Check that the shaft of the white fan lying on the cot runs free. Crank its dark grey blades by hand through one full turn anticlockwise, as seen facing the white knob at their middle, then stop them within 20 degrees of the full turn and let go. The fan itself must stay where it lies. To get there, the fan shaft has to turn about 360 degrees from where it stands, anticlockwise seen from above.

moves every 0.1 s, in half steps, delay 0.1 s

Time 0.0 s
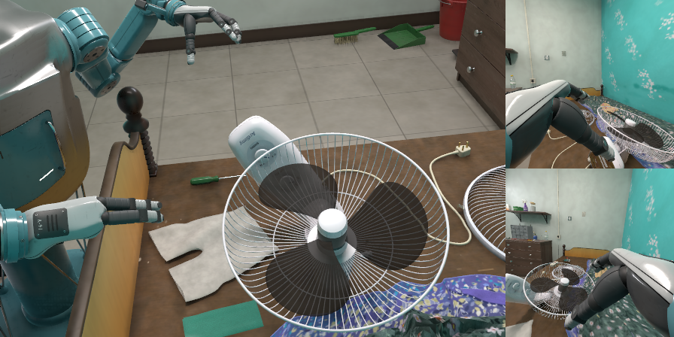C537 R441626390534568565593466486096t515488623i521606624m504606625e344645365 L465626531528561426409542499096t515512623i521394624m504394625e379659573

hold
L511496493502500500500
L530490479506498500500
L553482464512496501500
L572476448516494501500
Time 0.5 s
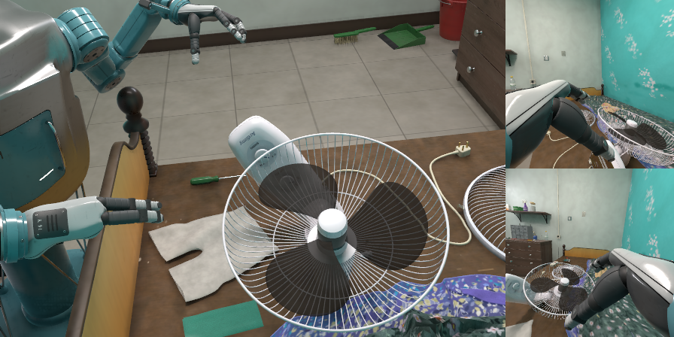C537 R441626390534568565593466486096t515488623i521606624m504606625e344645365 L469624528529563428409541500096t515512623i521394624m504394625e382657575

L583476437514494497500
L587478433512496495500
L585482431507496493500
L582486429503498492500
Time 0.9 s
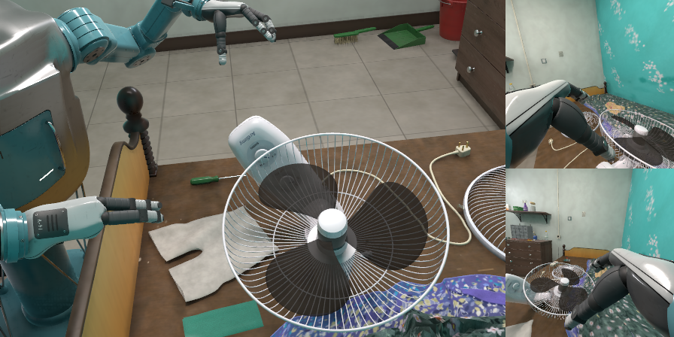C537 R441626390534568565593466486096t515488623i521606624m504606625e344645365 L486620515532569435410543501096t515512623i521394624m504394625e405645585

L580494427499502488500
L580502425497504486500
L576512422493506485500
L572520420490508481500e562470479
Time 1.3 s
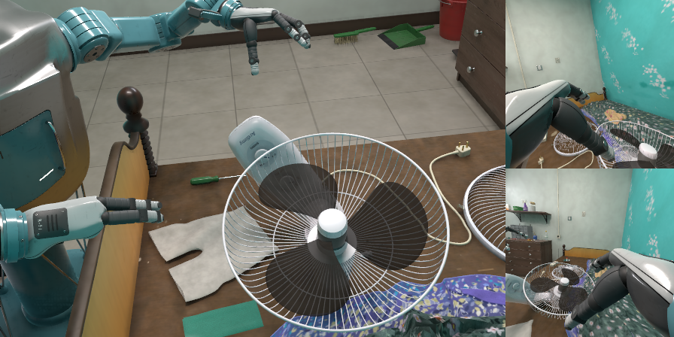C537 R441626390534568564593466486096t515488623i521606624m504606625e344645365 L504619499536566434413550503096t515512623i521394624m504394625e425636583

L564530419490512479500
L557540417492514479500
L550548422498516480500e557488463
L538548431505514482500e551494462
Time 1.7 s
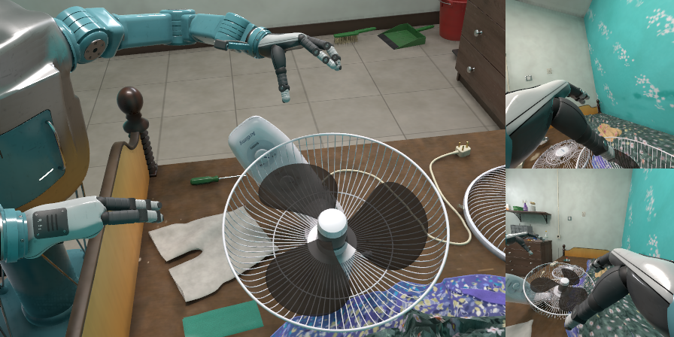C537 R441626390534568564593466486096t515488623i521606624m504606625e344644365 L517626481538557427422562508096t515512623i521394624m504394625e438630578

L533548437509514485500e545508456
L531548437517512487500e544514450
L529552435527510486500e546510446
L525548440533508487500e544500448
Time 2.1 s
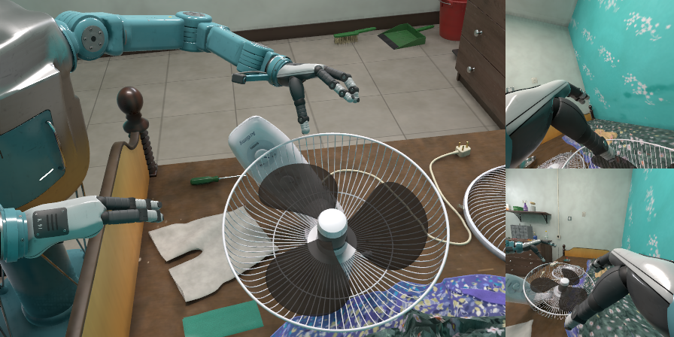C537 R441626390534568564593466486096t515488623i521606624m504606625e344644365 L524637468537561430430568522096t515512623i521394624m504394625e449630568

L522540448535506489500
L519534456537504491500
L517532459538502493500
L515528463538500495500
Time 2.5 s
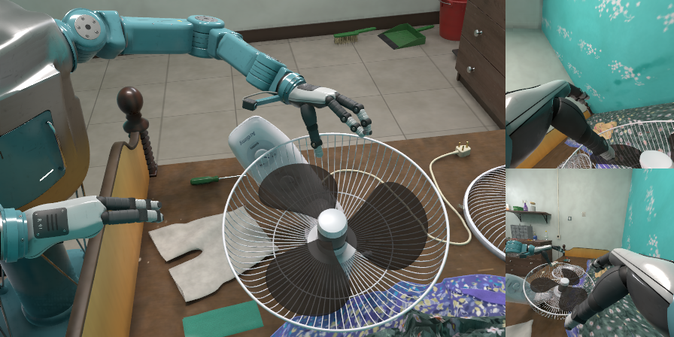C537 R441626390534568564593466486096t515488623i521606624m504606625e344645365 L529646458540574446436565542096t515512623i521394624m504394625e457630558

L513526467538500495500
L512522469538498495500
L512520473536498497500
L508514479528498498500
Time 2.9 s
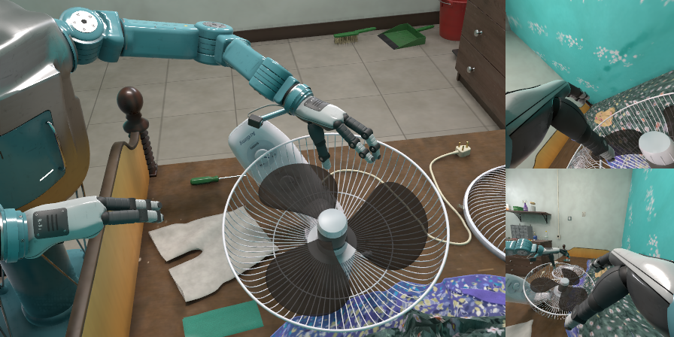C537 R441626390534568565593466486096t515488623i521606624m504606625e344645365 L532652452543585469438553558096t515512623i521394624m504394625e463630547

L505508488516500499500
L502504494508500499500
hold
hold
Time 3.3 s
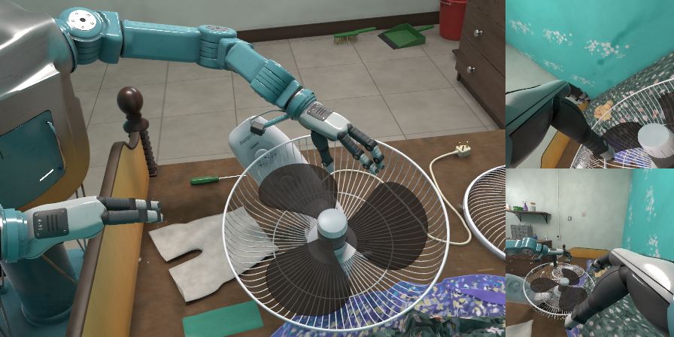C537 R441626390534568565593466486096t515488623i521606624m504606625e344645365 L533653450544587479438546564096t515512623i521394624m504394625e465629541

hold
L503530510
L505562518500500498500
L506574522
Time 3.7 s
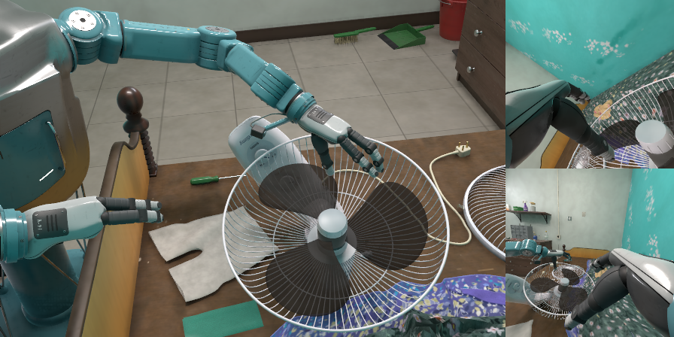C537 R441626390534568565593466486096t515488623i521606624m504606625e344645365 L533658451544587479438546564096t515512623i521394624m504394625e465630541

L504568520
L499556516
L491542511
L480526506
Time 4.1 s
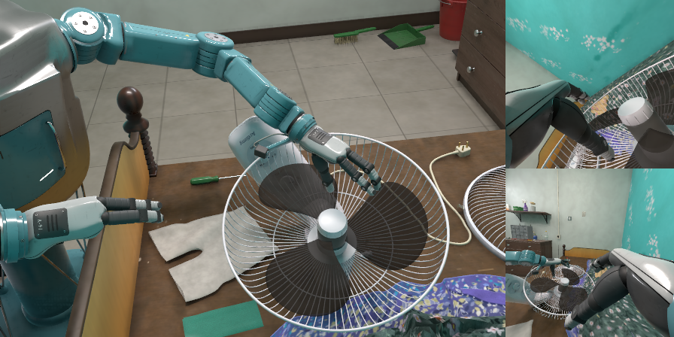C537 R441626390534568565593466486096t515488623i521606624m504606625e344645365 L534671455545587479439547564096t515512623i521394624m504394625e462636544

L470514500
L459510491
L450510482e492510505
L443514467e495518490
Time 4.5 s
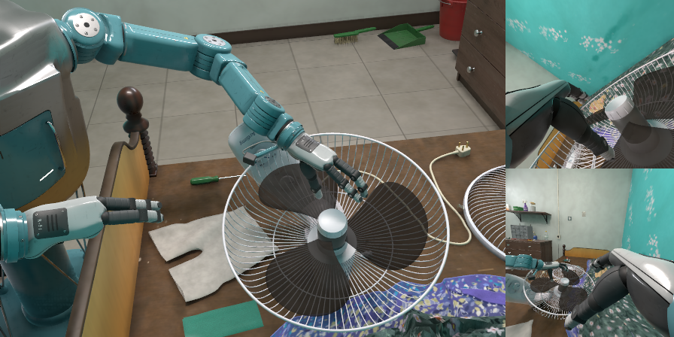C537 R441626390534568565593466486096t515488623i521606624m504606625e344645365 L526674454545587479439547564096t515512623i521394624m504394625e460638546

L444518454e496528476
L453524442e497536458
L466526433e497538444
L484526427e498536432
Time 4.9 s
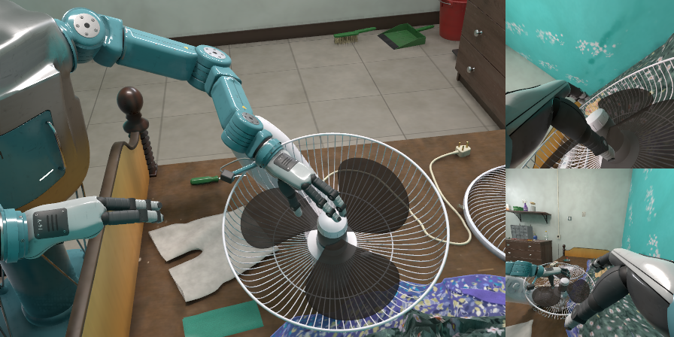C537 R441626390534568565593466486096t515488623i521606624m504606625e344645365 L515678443544587479439547564096t515512623i521394624m504394625e459643541

L500524426e498528426
L516522426e500520422
L532520431e502510422
L547516440498500500500e504500423
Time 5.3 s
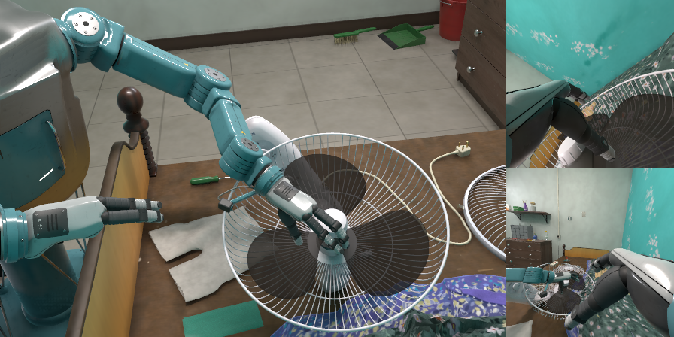C537 R441626390534568565593466486096t515488623i521606624m504606625e344644365 L517683428544587479438546564096t515512623i521394624m504394625e459650525

L560510451e504488427
L569506464e506478431
L576502478
L580496495
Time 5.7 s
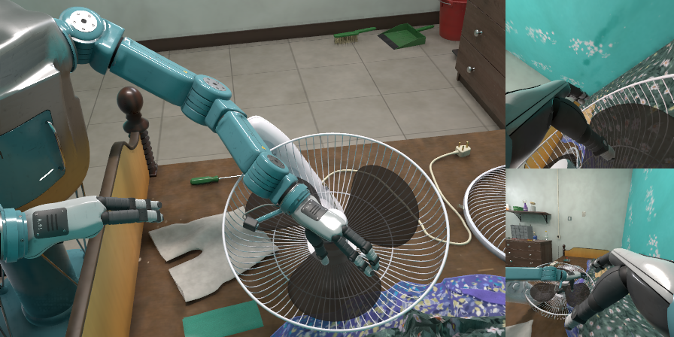C537 R441626390534568565593466486096t515488623i521606624m504606625e344644365 L530686418544587479438546563096t515512623i521394624m504394625e460647510

L579490512
L575484528
L566482543
L557478558
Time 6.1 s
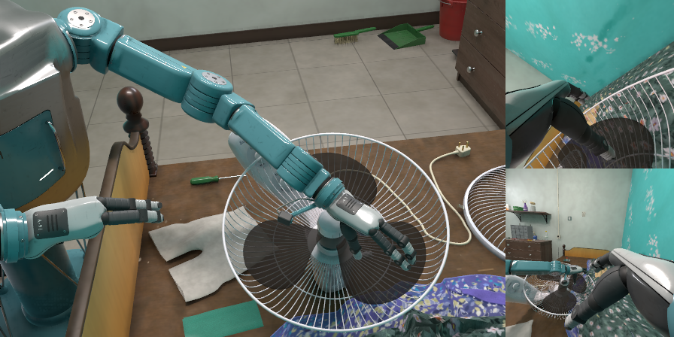C537 R441626390534568565593466486096t515488623i521606624m504606625e344644365 L545684421544587479438547564096t515512623i521394624m504394625e462639500

L544476567
L526476570
L510478569
L494480569
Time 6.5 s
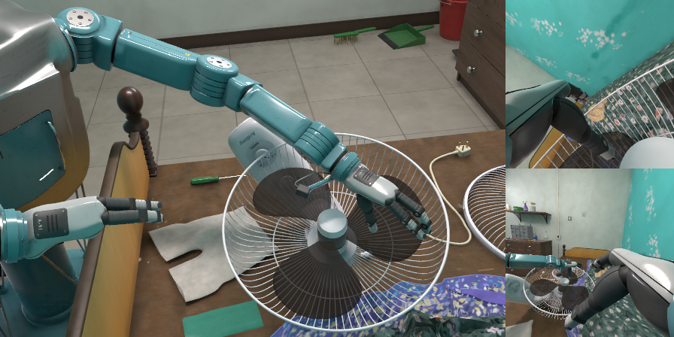C537 R441626390534568565593466486096t515488623i521606624m504606625e344644365 L553679435544587479438547563096t515512623i521394624m504394625e466634508

L483480564
L473484556
L464488547e492498577
L459492539e491496567
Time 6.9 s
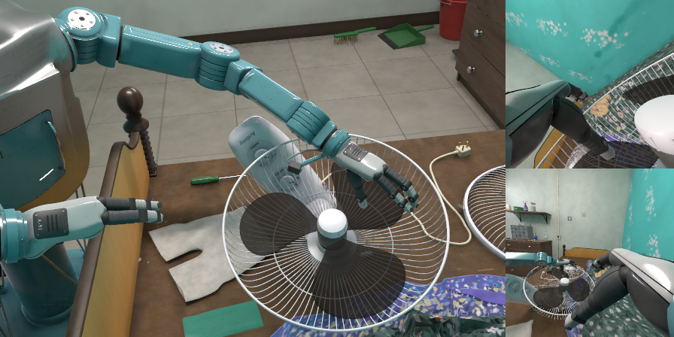C537 R441626390534568565593466486096t515488623i521606624m504606625e344644365 L549675448545587479438547563096t515512623i521394624m504394625e466635526

L458494531
L458496524500500500500
L459496515
L461498509
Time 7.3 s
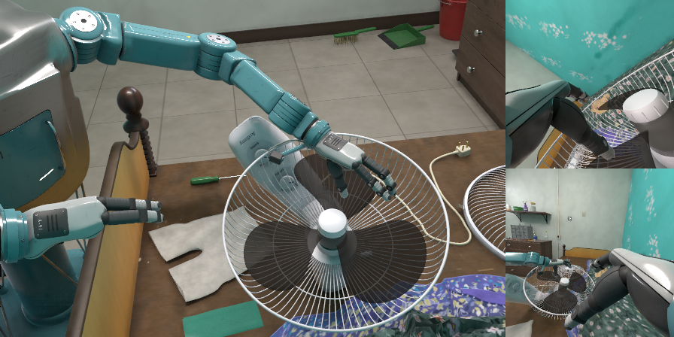C537 R441626390534568565593466486096t515488623i521606624m504606625e344644365 L540674454545587479438547563096t515512623i521394624m504394625e464635539

L462502507
L466502503
L472502500
L476502496
